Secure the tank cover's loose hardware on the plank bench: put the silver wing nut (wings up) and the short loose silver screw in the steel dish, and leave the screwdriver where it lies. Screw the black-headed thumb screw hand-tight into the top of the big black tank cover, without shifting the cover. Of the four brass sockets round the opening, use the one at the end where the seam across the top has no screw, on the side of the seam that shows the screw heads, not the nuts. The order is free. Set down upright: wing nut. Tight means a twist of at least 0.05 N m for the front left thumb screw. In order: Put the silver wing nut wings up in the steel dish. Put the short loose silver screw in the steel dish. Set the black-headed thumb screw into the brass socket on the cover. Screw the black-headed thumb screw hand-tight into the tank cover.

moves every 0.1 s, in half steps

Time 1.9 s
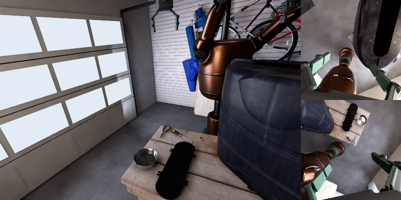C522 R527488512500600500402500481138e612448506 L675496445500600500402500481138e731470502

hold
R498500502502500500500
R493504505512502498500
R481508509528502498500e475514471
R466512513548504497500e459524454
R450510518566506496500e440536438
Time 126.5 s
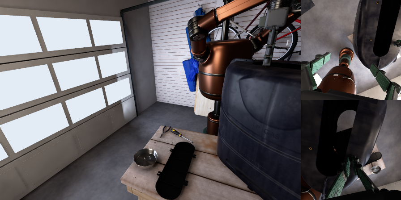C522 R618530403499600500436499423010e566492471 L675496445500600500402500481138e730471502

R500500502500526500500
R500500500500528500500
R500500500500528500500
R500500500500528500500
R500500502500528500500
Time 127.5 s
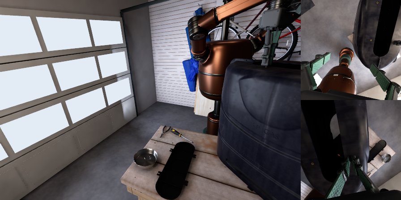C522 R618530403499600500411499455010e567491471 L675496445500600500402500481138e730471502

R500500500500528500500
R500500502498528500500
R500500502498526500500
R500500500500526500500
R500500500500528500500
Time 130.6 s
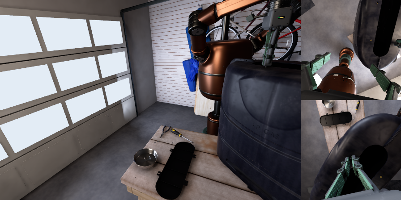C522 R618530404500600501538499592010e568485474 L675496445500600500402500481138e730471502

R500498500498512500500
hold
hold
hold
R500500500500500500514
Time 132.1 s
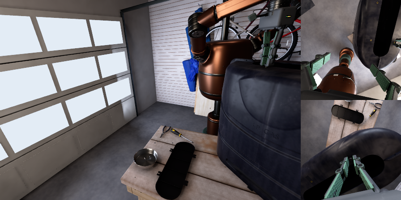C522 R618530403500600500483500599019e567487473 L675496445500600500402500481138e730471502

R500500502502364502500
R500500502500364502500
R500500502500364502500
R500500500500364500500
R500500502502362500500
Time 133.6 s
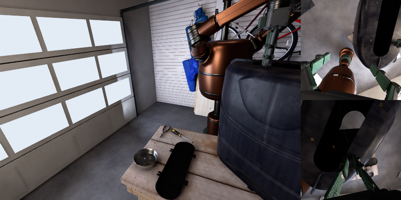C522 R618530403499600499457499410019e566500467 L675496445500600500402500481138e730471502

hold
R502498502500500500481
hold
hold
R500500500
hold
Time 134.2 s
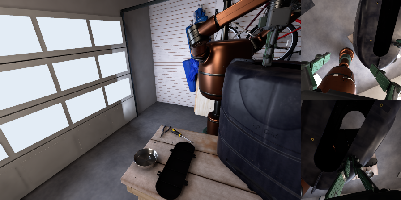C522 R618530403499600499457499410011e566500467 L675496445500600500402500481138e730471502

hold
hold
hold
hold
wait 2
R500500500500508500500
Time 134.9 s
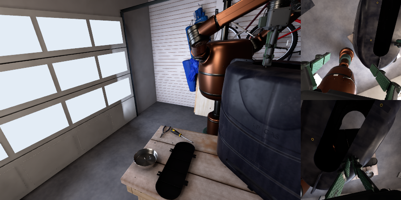C522 R618530403499600499457499410010e566500467 L675496446500600500402500481138e730471502

R500500500500536500500
R500500500500568500500
R500500500500590500500
R500500500500598500500
R500500500500600500500
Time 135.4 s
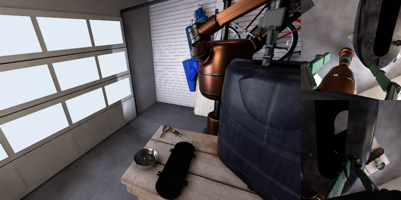C522 R618530403499600499421499439010e567499467 L675496446500600500402500481138e730471502

R500500502500600500500
R500500502500600500500
R500500502500600500500
R500500502500600500500
R500500502500600500500
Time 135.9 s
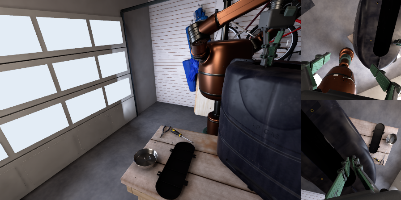C522 R618530403499600501400498509010e567498468 L675496445500600500402500481138e730471502

R500500500498600500500
R500500500498600500500
R500500500498600500500
R500500500500600498500
R500500500500600498500
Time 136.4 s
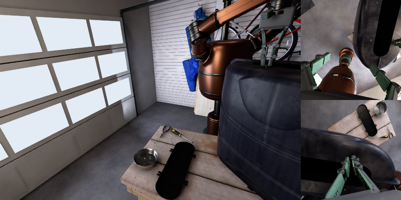C522 R618530404499600501433499574010e567496468 L675496446500600500402500481138e730471502

R500500500500600500500
R500498500498600500500
R500498502498600500500
R500498502498600500500
R500498500500600500500
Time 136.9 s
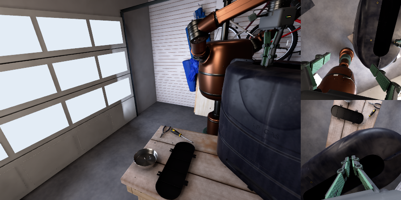C522 R618530404500600501501499600010e566495469 L675496445500600500402500481138e730471502

R500498500500594500500
R500498500498564500500
R500498502498532500500
hold
hold
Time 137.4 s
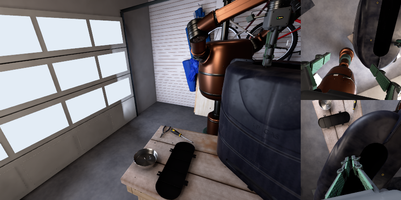C522 R618530404501600501543499590010e566494470 L675496445500600500402500481138e730471502

hold
R500498502500500500514
R500498502500500500508
hold
hold
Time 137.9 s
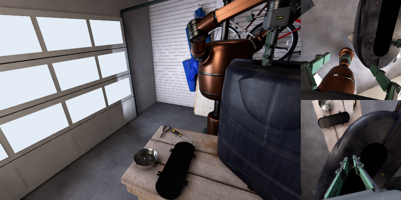C522 R618530404501600501543499590019e566494470 L675496445500600500402500481138e730471502

hold
R502500500500490500500
R502500500500450500500
R500500502500408500500
R500500502500378500500
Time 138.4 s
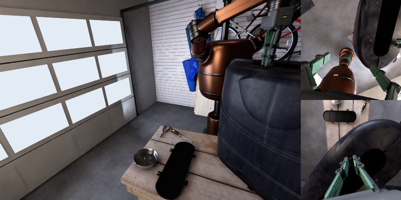C522 R618530404501600501511499599019e566495469 L675496445500600500402500481138e730471502

R498500502500366502500
R500500500500364500500
R500500500500364502500
R500500500502364500500
R500500500502364502500
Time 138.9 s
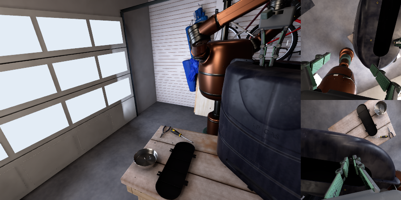C522 R618530403499600501421499562019e567499467 L675496445500600500402500481138e730471502

R500500502502364502500
R502500502500362500500
R500498502500362500500
R500500502500364500500
R498500500500364502500
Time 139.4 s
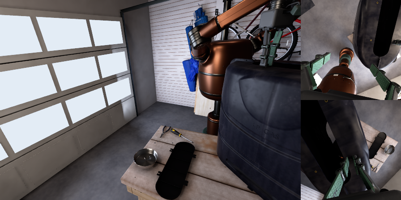C522 R618530403498600500406498465019e567503466 L675496445500600500402500481138e730471502

R500500500500364502500
R500498500500364502500
R500498502500396500500
R500498502500440500500
R500500502
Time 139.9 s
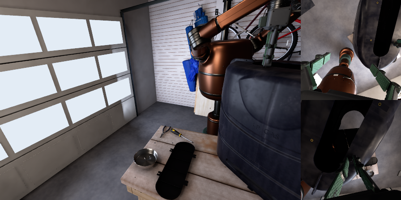C522 R618530403498600498456498410019e567503466 L675496445500600500402500481138e730471502

hold
hold
hold
R500500500500500500481
hold
hold
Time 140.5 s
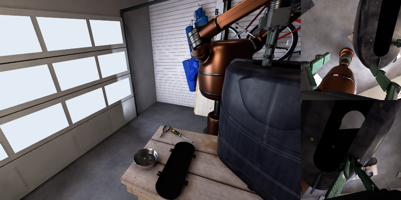C522 R618530403498600499457498410012e567503466 L675496446500600500402500481138e730471502

hold
R500498500
hold
hold
hold
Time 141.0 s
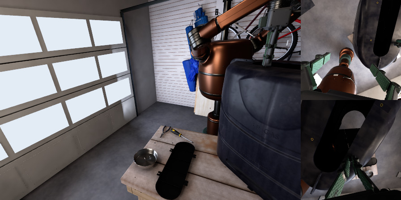C522 R618530403498600499457498410011e567503466 L675496446500600500402500481138e730471502

hold
hold
R500498502
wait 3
R500498502500510500500
R500498502500540500500
R500498502500570500500
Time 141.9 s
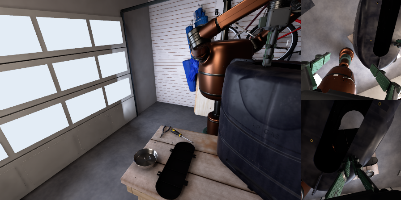C522 R618530403498600498451498413010e567503466 L675496445500600500402500481138e730471502

R500498502500590500500
R500498500500598500500
R500498500500600500500
R500498500500600500500
R500498502500600500500
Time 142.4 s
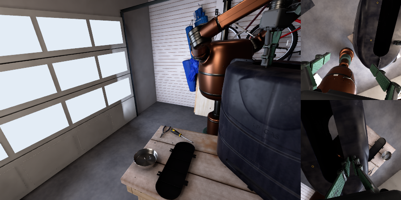C522 R618530403498600500406498466010e568502466 L675496445500600500402500481138e730471502

R500498502498600498500
R500498502498600498500
R500498502498600500500
R500498500500600500500
R500498500500600500500
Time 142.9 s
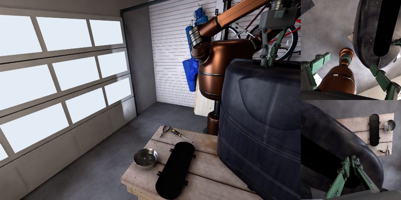C522 R618530403498600501408498539010e568501466 L675496445500600500402500481138e730471502

R500498502498600498500
R500498502498600500500
R500498502498600500500
R500498500500600500500
R500498502498600500500
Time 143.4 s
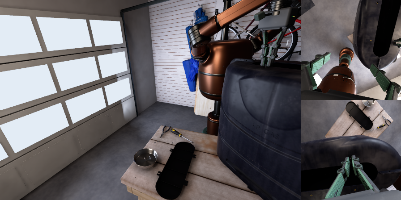C522 R618530404499600502459498591010e567500467 L675496445500600500402500481138e730471502

R500498502498600500500
R500498502498600500500
R500498502500600500500
R500498502500592500500
R500498502498562500500
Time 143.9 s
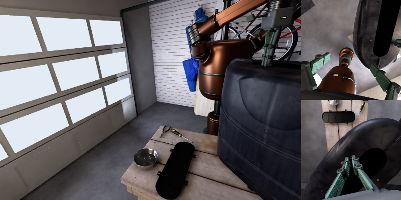C522 R618530404501600501530499595011e566499467 L675496445500600500402500481138e730471502

R500498502500476500500
hold
hold
hold
hold
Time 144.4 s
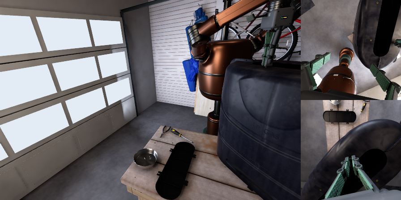C522 R618530404500600501520499598011e566500467 L675496445500600500402500481138e730471502

R500498502500500500514
R500498502500502500507
hold
hold
hold
hold
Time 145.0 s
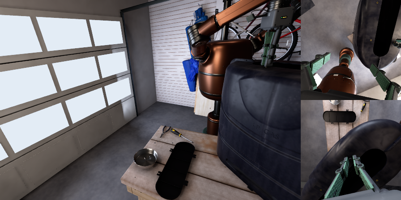C522 R618530404500600501521499598018e566500467 L675496445500600500402500481138e730471502

R500500500500478500500
R500500502500434500500
R500500502500394500500
R502500502500370500500
R500500500500362502500
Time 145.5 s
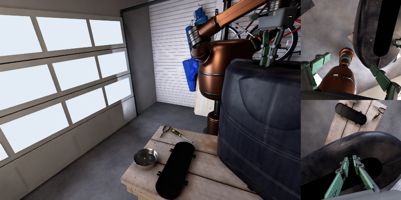C522 R618530404500600501470499596018e567502466 L675496445500600500402500481138e730471502

R500500500500380502500
R500500502502424500500
R500498502
hold
hold
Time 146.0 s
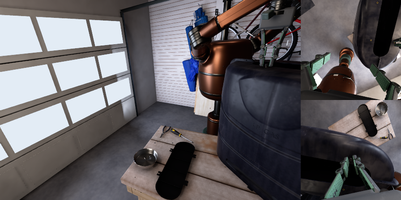C522 R618530404499600502425498567018e568502466 L675496445500600500402500481138e730471502

hold
R500500500498500500482
hold
hold
hold
hold
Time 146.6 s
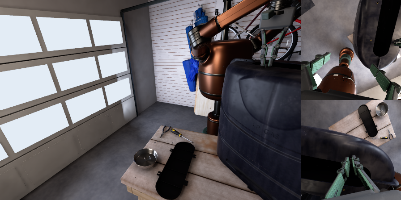C522 R618530403499600501425499566011e568502466 L675496445500600500402500481138e730471502

hold
hold
hold
hold
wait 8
R500498502500504500500
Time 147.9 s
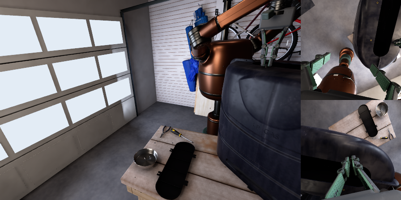C522 R618530403499600501425499566010e567502466 L675496445500600500402500481138e730471502

R500498502500512500500
R500498502500522500500
R500498502500526500500
R500498502500528500500
R500498502500526500500
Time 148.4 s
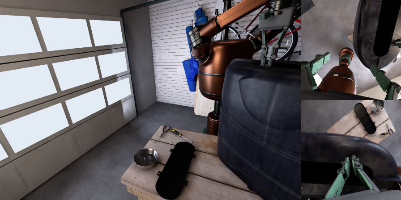C522 R618530404499600501435499576010e567502466 L675496445500600500402500481138e730471502

R500498502500526500500
R500498502500526500500
R500498502500500500500
hold
hold
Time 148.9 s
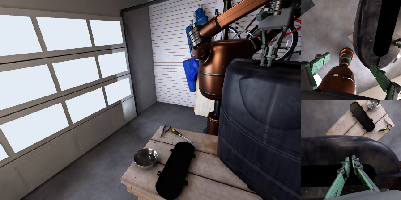C522 R618530404499600501442499582011e567502466 L675496445500600500402500481138e730471502

hold
hold
R500498502500498500514
R500498502500498500508
hold
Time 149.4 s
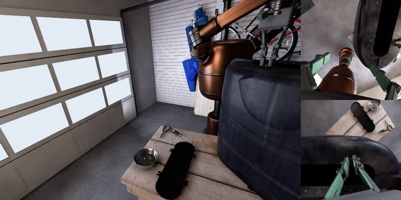C522 R618530404499600501441498581019e568502466 L675496445500600500402500481138e730471502

hold
hold
R500500500500500500488
hold
hold
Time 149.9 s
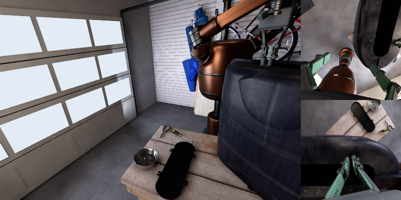C522 R618530404499600501441498580012e568502466 L675496445500600500402500481138e730471502

hold
R500500502
hold
R500500502500500500504
hold
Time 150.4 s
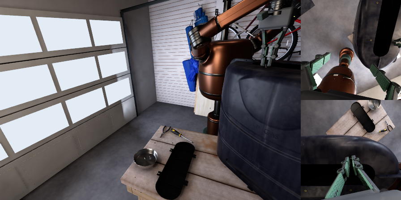C522 R618530404499600501441499580011e568502466 L675496445500600500402500481138e730471502

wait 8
R500500502500502500500
Re498492502
hold
R500500502500502500500e497484507
R500500502500504500500e497484509
Re497482509
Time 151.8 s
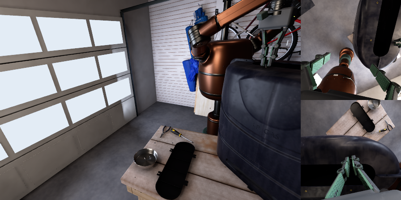C522 R618530404499600501442499581011e567500467 L675496445500600500402500481138e730471502

hold
R500500502500502500500e497486507
Re499484506
R500500502500504500500
hold
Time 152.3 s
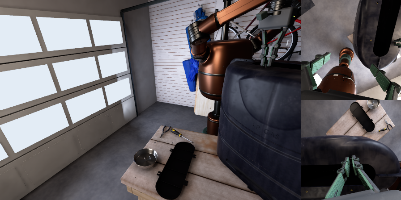C522 R618530404499600501443499582011e567497468 L675496445500600500402500481138e730471502

hold
hold
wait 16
R500500502500500500515
R500500502500500500513
hold
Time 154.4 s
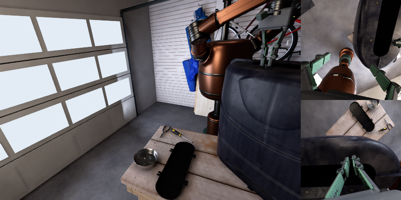C522 R618530404499600501443498582016e567497468 L675496445500600500402500481138e730471502

hold
hold
hold
R500496500e503490504
R500488502e505482505
R500476502500500500506e509472509
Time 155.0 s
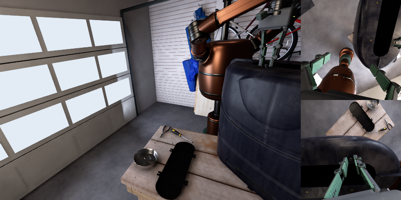C522 R618530404499600501444498583024e567496469 L675496445500600500402500481138e730471502

R501464504e512462512
R500460502500500500511e515460516
R499458504e514462514
R491458505500500500507e511464517
R479454511e500462524
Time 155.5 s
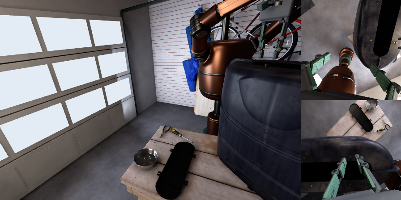C522 R618522404499600502443498582039e570488472 L675496445500600500402500481138e730471502

R464456517498500500509e484460531
R453458527e469460537
R446466532500500500509e461462540
R440472533e458466543
R440478533500500500509e456474541
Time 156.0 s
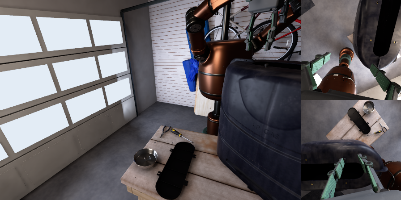C522 R608514409499600501443499582055e564479479 L675496446500600500402500481138e730470502

R441482535e451484540
R441486537500500500509e451488536
R441490537e451488540
R441492535502500500505e454490541
R441496535e455496537
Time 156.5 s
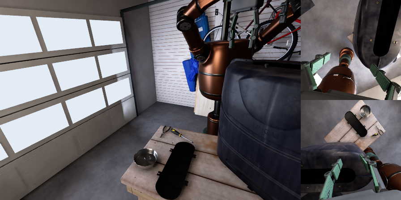C522 R595511416500600501443499582070e553476488 L675496446500600500402500481138e730471502

R448498532
R457500525
R472498516
R485498508
hold
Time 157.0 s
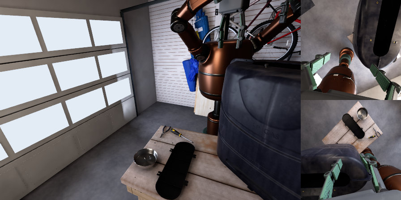C522 R586511421500600501443499582070e546477493 L674496445500600500402500481138e730471502

hold
hold
R500500502
hold
hold
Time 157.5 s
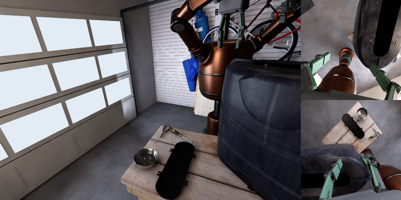C522 R586511421500600501443499582070e546477493 L675496445500600500402500481138e730471502

hold
hold
hold
hold
hold
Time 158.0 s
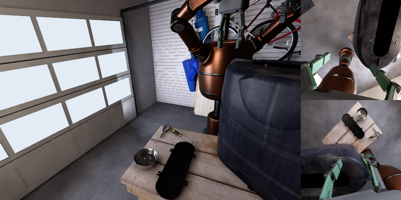C522 R586511421500600501443499582070e546477493 L675496445500600500402500481138e730471502

hold
hold
hold
hold
hold
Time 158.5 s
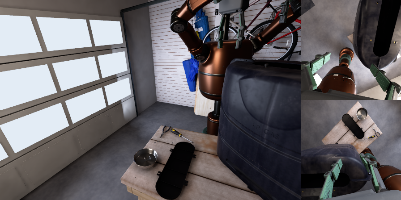C522 R586511421500600501443499582070e546477493 L675496445500600500402500481138e730471502

done
